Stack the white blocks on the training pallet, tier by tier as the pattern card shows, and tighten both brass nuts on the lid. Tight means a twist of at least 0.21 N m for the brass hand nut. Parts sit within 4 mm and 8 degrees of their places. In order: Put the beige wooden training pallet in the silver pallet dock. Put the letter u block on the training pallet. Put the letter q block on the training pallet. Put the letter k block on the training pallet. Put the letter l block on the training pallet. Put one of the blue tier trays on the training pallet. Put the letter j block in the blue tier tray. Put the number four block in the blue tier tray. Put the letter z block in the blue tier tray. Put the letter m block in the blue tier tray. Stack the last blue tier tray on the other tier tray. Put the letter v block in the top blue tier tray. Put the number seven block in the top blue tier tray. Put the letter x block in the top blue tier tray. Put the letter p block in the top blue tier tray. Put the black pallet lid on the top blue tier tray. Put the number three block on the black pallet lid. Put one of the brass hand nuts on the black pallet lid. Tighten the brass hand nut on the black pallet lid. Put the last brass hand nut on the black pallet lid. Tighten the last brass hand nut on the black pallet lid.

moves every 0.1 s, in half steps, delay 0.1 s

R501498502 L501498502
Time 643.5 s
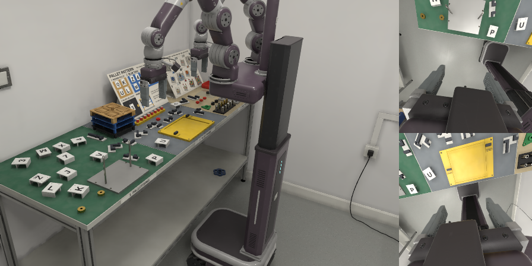C526 R501621674500600500550500586094e542508682 L460614546500600500550500586094e498510581

B499500503
R502500500 B498502512
B496503524
B493504536
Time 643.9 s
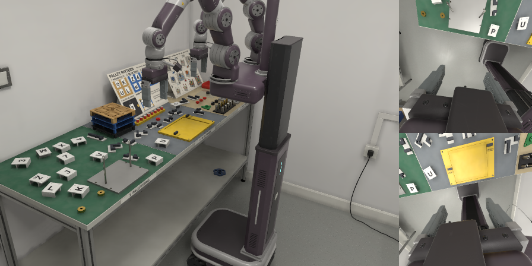C526 R500622672500600500547500588094e541508680 L463614542500600500547500588094e501510577

R504498499 B491506546
B489507556
B488508565
L504498501 B487508571
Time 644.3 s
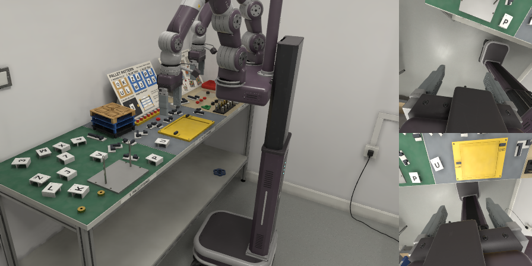C526 R499621658500600500535500594094e539508674 L480614525500600500535500594094e510510567

B486508575
B485509578
B485509578
B485509577
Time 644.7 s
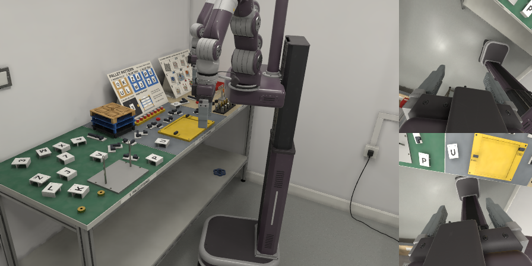C526 R500621637500600500513500599094e535508662 L511614503500600500513500599094e530510551

B485509573
B487508568
B488507561
B490506552
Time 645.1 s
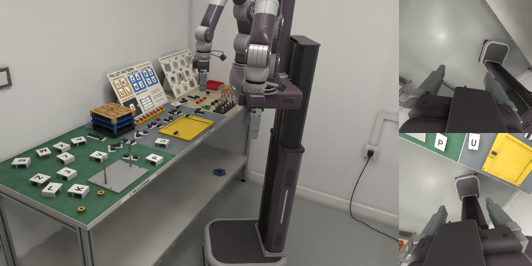C526 R506621618500600500491500600094e535508649 L545614489500600500491499600094e554510540

B492505542
B494504531
B497503519
B499501508
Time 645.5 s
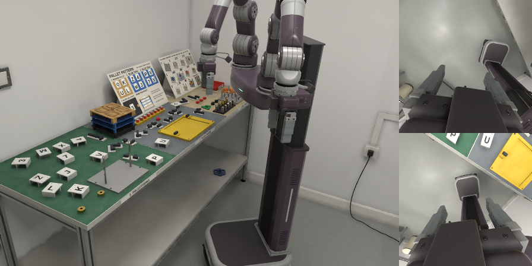C526 R510621608500600500480500598094e536508642 L564614485500600500480500598094e569510536

hold
hold
hold
hold
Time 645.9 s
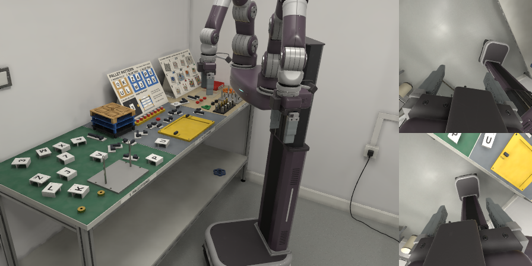C526 R510621608500600500479500598094e536508641 L565614485500600500479500598094e571510536

hold
hold
hold
hold
B501499503
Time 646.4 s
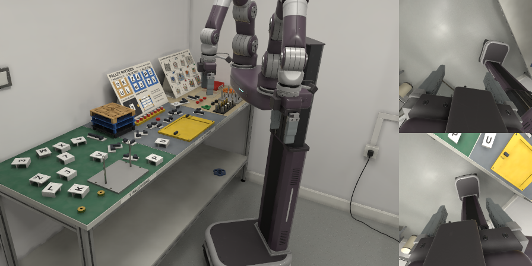C526 R510621608500600500479500598094e536508641 L565614485500600500479500598094e571510536

B502497512
B504495524
B506493536
B508491547
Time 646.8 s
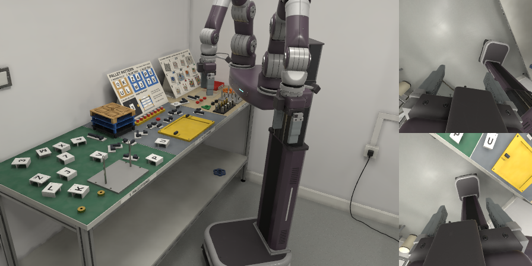C526 R510621606500600500476500597094e534508640 L569614485500600500476500597094e573510537

B509489556
B511487564
B512486571
B513485575
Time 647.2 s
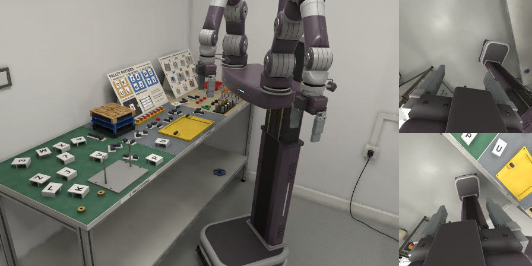C526 R508621597500600500458500591094e525508634 L589614490500600500458500591094e585510542

B513484578
B514484579
B514485577
B513485574
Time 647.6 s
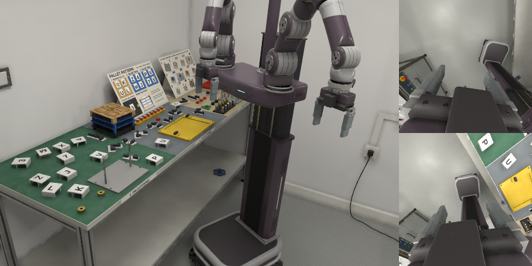C526 R509621588500600500441500580094e518508628 L610614499500600500441500580094e594510548

B511486569
B510488561
B509490552
B507491542
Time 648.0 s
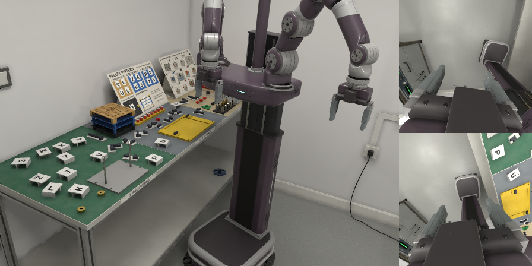C526 R511621578500600500425500567094e512508620 L628614512500600500425500567094e603510557

B505493531
B503496519
hold
hold
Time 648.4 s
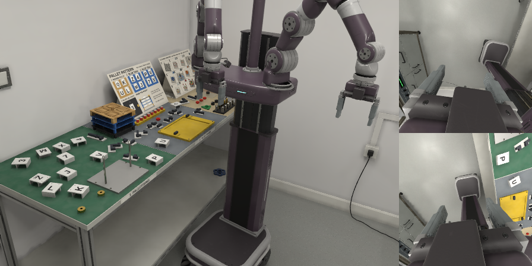C526 R513621574500600500419500559094e510508616 L636614519500600500419500559094e606510561

B500500500
R500504502 L500504502
R497518503e500518498 L497516503e500518500
R497536503e500536500 L497534503e500536500
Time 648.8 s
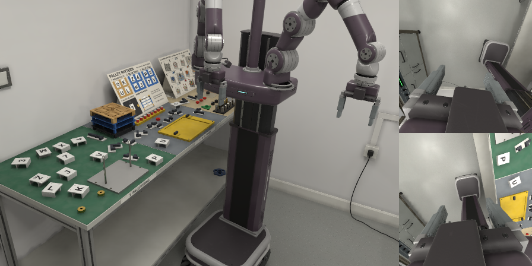C526 R513622574500600500419500559094e510508615 L637614520500600500419500559094e606510561

R498546501e500546498 L498546501e502546499
R500548500e501546494 L500548502e503546495
R500546502e501544496 L500544502e503544497
R500536502e499540504 L500534502e500540502
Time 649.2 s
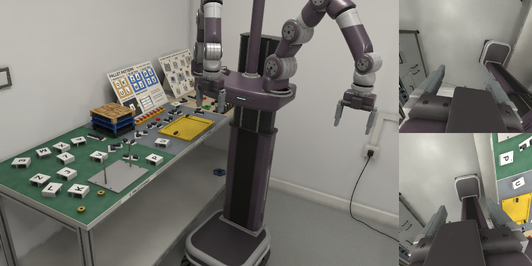C526 R513631574500600500419500559094e510517614 L636624520500600500419500559094e607519561

R498520501e499530512 L498518501e496532507
hold
L499498504
hold
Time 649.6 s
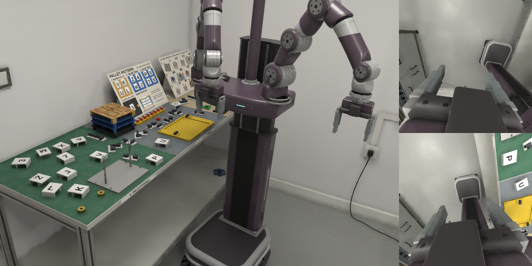C526 R513636574500600500419500559094e510523616 L636628520500600500419500559094e606525562

hold
hold
R492500508500500500460
R482502514500500500460
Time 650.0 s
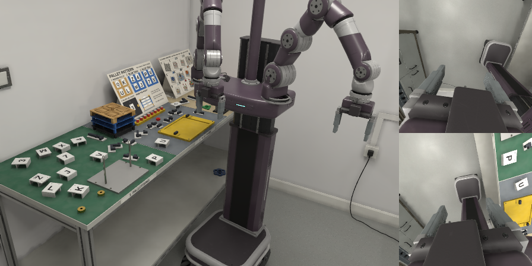C526 R513636574500600500419500559094e510523616 L636629520500600500419500559094e606525562

R465504524500500500460
R450504533
R434506541
R421510550
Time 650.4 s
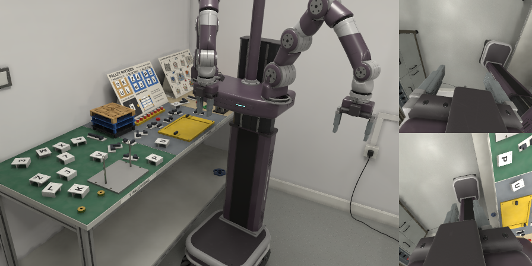C526 R506637578500600500419500559037e507523618 L636629520500600500419500559094e606525562

R415512557
R414508557
R411508560
R410508562
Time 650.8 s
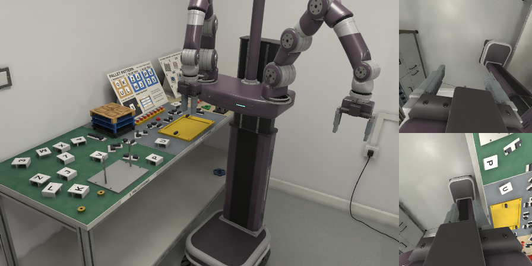C526 R489639589501600500419501559037e499522623 L636629520500600500419500559094e606525562

R411510560
R411510558501498502500
R411510558
R411510560
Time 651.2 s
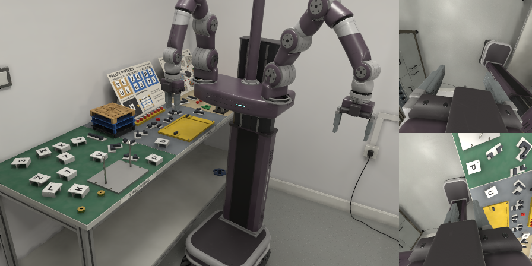C526 R469642603502600499419502558037e488523628 L636629520500600500419500559094e606525562

R412512562
R412512564
R414510565
R417510568
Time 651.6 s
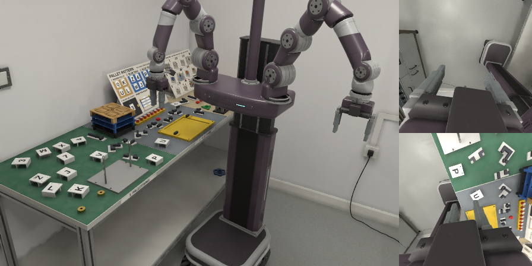C526 R453644615501600499418502558037e479525631 L636629520500600500419500559094e606525562

R418512570
R420512573
R422512573
R423512576
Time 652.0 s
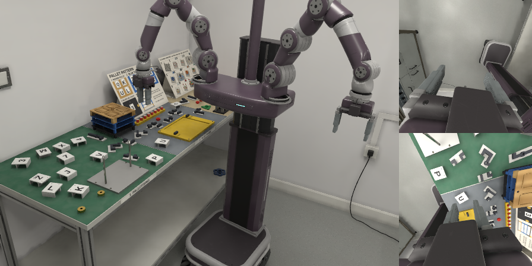C526 R436647629501600499418501558037e468529638 L636629520500600500419500559094e606525562

R423512576501498502500
R423512576
R423512576
R421512575
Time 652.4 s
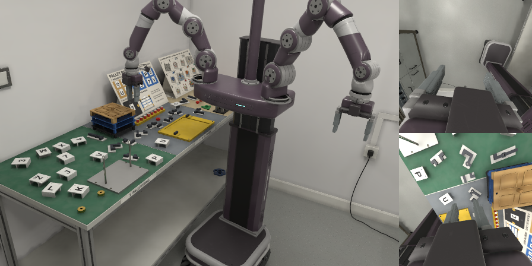C526 R418650647501600499418501557037e456536649 L636629520500600500419500559094e606525562

R421512575
R423514576
R424514574
R425518570
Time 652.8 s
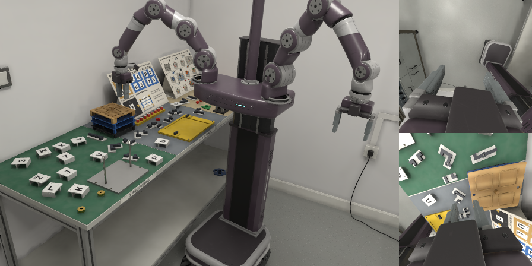C526 R403652661501600499418501557037e449543656 L636629520500600500419500559094e606525562

R430528565 L500500500
R437540561
R456550543
R475552525
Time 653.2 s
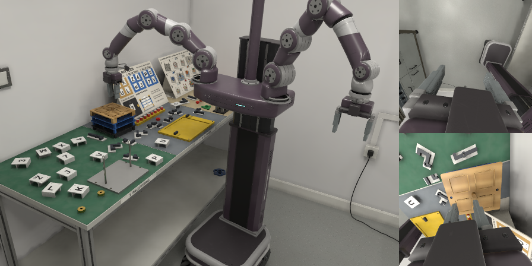C526 R389658675501600499418501557037e440556664 L636629520500600500419500559094e606525561

R489540512
R497524505
R500512500501498502500
hold
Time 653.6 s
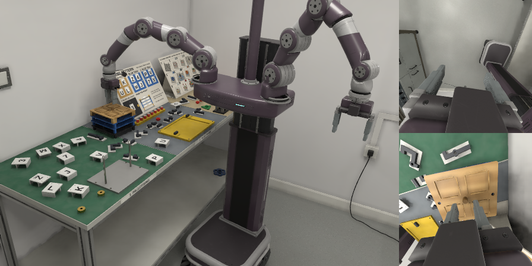C526 R385667679501600500418501557037e436565666 L636629520500600500419500559094e606525562

hold
R502498500
hold
R502500500
R500502500
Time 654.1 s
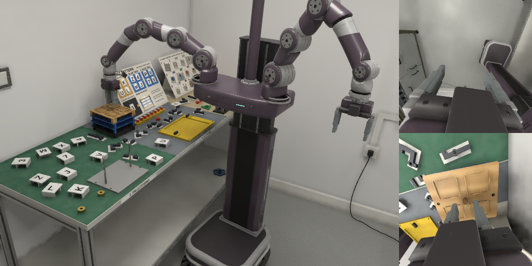C526 R385668679500600500417500556037e436565666 L636629520500600500419500559094e606525562

R502506500
R502510500
R502516500500502500500
R502520500
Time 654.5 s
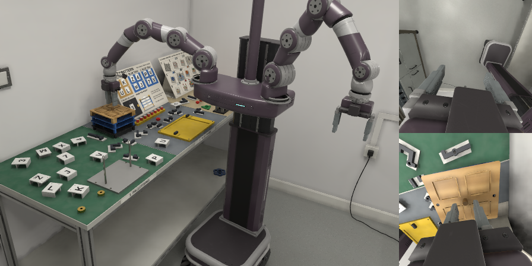C526 R385670679500600500418500557037e436566666 L636629520500600500419500559094e606525562

R502522500
R502520500
R502516500
R502512500
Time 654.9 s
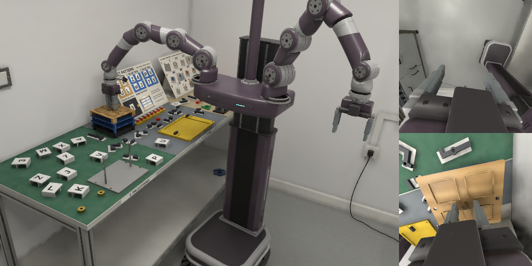C526 R386675679500600500418500557037e435569666 L636629520500600500419500559094e606525562

R500506500
R500502500
hold
R502500499500500500463
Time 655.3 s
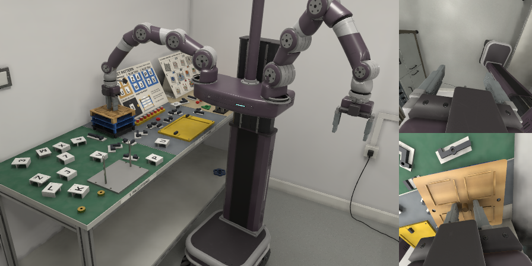C526 R385676679500600500418500557037e434571666 L636629520500600500419500559094e606525562

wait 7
R502496500
hold
hold
hold
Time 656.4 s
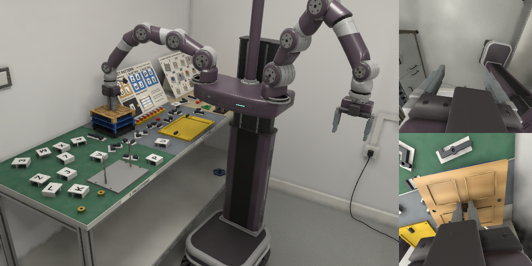C526 R386676679500600500418500557014e434571666 L636629520500600500419500559094e606525562

R502494500
R500488500
R500480500
R502470500
R502460499
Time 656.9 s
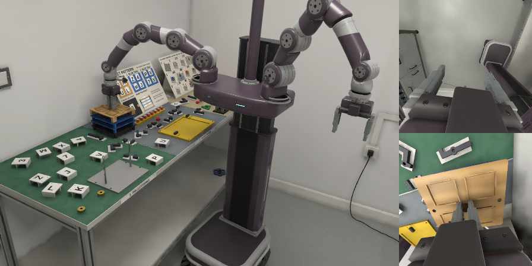C526 R386674679500600500418500557014e435569666 L636629520500600500419500559094e606525562

R505454497
R505448489
R508446475
R514456454
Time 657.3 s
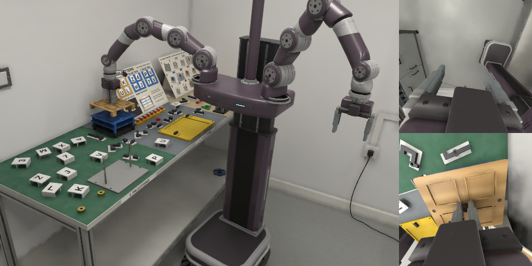C526 R386664677500600500418500557014e438560664 L636629520500600500419500559094e606525562

R521470435
R523482425500506498500
R526492422500512500500
R526498422498520500500
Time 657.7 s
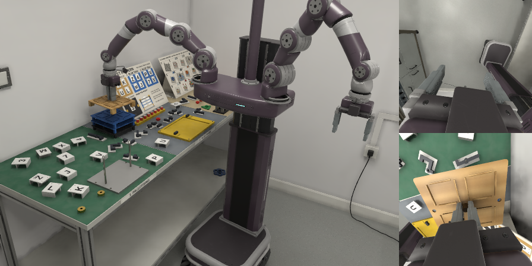C526 R389658665500600501419499559014e440554657 L636629520500600500419500559094e606525562

R523498423498528500500
R522498429498534500500
R521498433498534500500
R521498435498536500500
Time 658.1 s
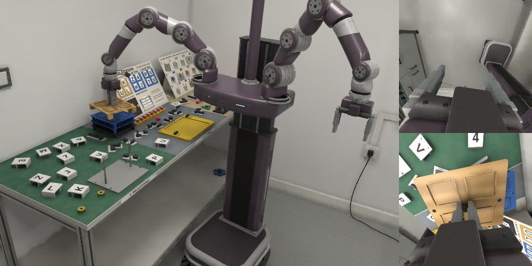C526 R395658647500600500434499576014e443550646 L636629520500600500419500559094e606525562

R521498435500536500500
R519496435500536500500
R519496435498536500500
R518498436498534500500
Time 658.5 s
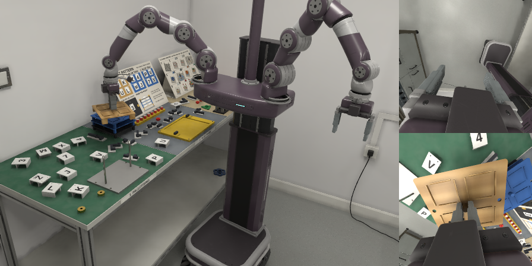C526 R398658634500600501454499589014e445549640 L636629520500600500419500559094e606525562

R520498437498534500500
R520498437498536500500
R521496435500536500500
R521496435500536500500
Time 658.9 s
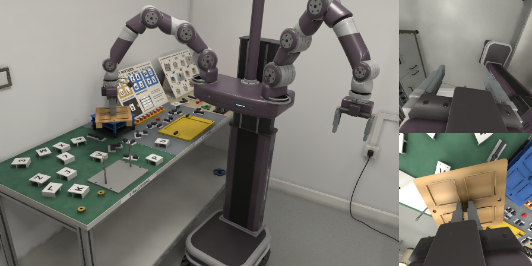C526 R402658620500600500479500598014e447548632 L636629520500600500419500559094e606525562

R521496435498534500500
R520496437498534500500
R520496437498536500500
R521496435498536500500
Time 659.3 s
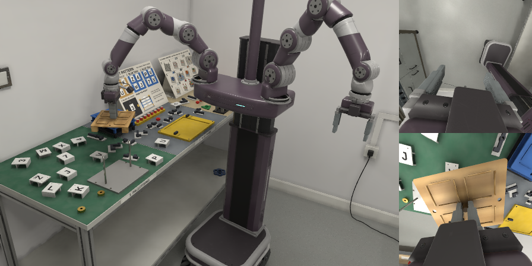C526 R406657606500600501506499600014e449549624 L636629520500600500419500559094e606525562

R521498435500536500500
R519498433500534502500
R520496431498532501500
R520496429498528500500
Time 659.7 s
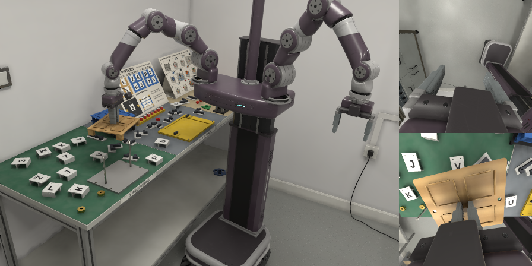C526 R410657591500600501532499595014e452550615 L636629520500600500419500559094e606525562

R523498425498522500500
R523498425498512500500
R522498427498504500500
R521502433
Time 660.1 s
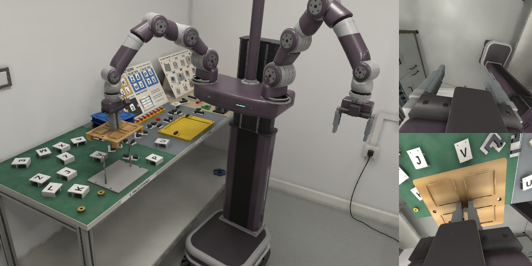C526 R415657573500600501548499588014e455555605 L636629520500600500419500559094e606525562

R517510442
R511524457
R506534475
R503534488
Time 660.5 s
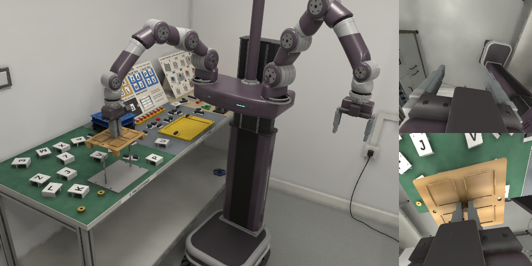C526 R418660562500600501548499588014e456559599 L636629520500600500419500559094e606525562

R502528499
R501518502500502502500
R500510502
R500502502500500500500
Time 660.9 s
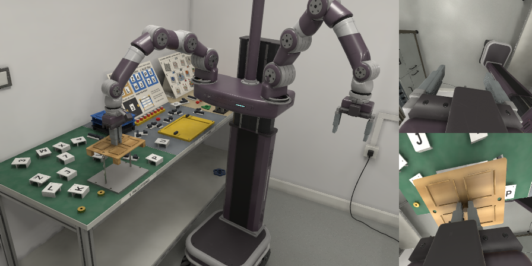C526 R418666560500600500548500588014e456564597 L636629520500600500419500559094e606525562

hold
hold
hold
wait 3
R499498506
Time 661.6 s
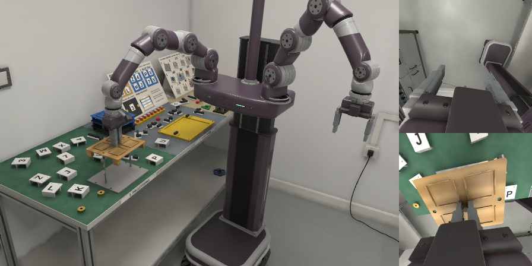C526 R418667560500600500548500588014e456564597 L636629520500600500419500559094e606525562

hold
hold
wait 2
R501500502
hold
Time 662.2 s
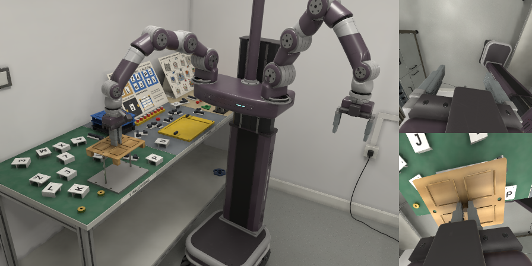C526 R418667560500600500548500588014e455564597 L636629520500600500419500559094e606525562

R501502502500502500500
hold
R502502500498502500500
R502502500498504500500
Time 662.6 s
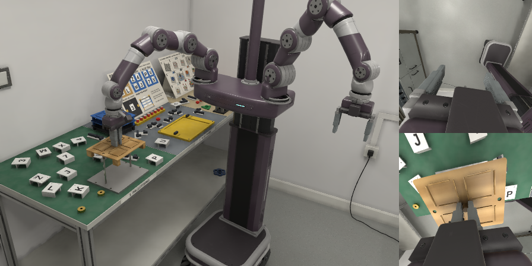C526 R418668560500600500549500587014e455565597 L636629520500600500419500559094e606525562

hold
R500500502
hold
hold
